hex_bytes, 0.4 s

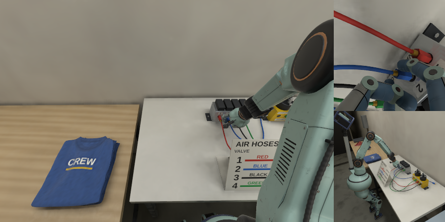R 344 613 468, 0 93 37, -2 -37 93, 33, tips 0 28 102, 20 11 147, -20 11 146. Base. Camera 670, 0 74 67, 100 0 0

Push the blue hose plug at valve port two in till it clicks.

800800800800800800DF480080080076C7AF7D28897B37CE800800800
